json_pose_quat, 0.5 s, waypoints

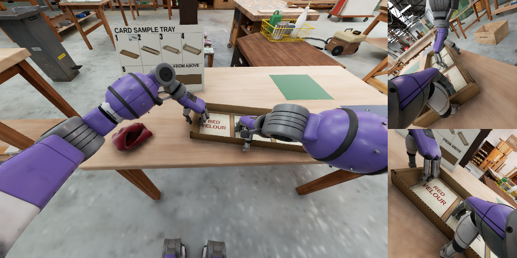R 458 -168 859, -5 -1 -100, 100 9 -5, 78, tips 15 -1 124, 21 93 126, 4 91 125, -13 95 122. L 528 12 866, 1 -3 -100, 10 99 -3, 25, tips 15 -28 124, 21 -67 125, 4 -69 124, -13 -65 122. Base. Camera 170 3 1274, 62 3 -78, 4 -100 0
{"right": {"position": [0.458, -0.168, 0.859], "rotation": [0.015, -0.676, -0.737, 0.018], "gripper": 0.078, "thumb": [0.015, -0.001, 0.124], "index": [0.021, 0.093, 0.126], "middle": [0.004, 0.091, 0.125], "ring": [-0.013, 0.095, 0.122]}, "left": {"position": [0.528, 0.012, 0.866], "rotation": [0.004, 0.050, 0.999, -0.014], "gripper": 0.025, "thumb": [0.015, -0.028, 0.124], "index": [0.021, -0.067, 0.125], "middle": [0.004, -0.069, 0.124], "ring": [-0.013, -0.065, 0.122]}, "base": [0.000, 0.000, 0.000]}

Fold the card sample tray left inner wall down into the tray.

{"right": {"position": [0.458, -0.169, 0.852], "rotation": [0.023, -0.675, -0.737, 0.027], "gripper": 0.084, "index": [0.021, 0.096, 0.126], "middle": [0.004, 0.101, 0.126]}, "left": {"position": [0.529, 0.015, 0.859], "rotation": [0.001, 0.049, 0.999, -0.007], "gripper": 0.020, "thumb": [0.016, -0.032, 0.123], "index": [0.021, -0.065, 0.124], "middle": [0.004, -0.068, 0.125], "ring": [-0.013, -0.064, 0.122]}}
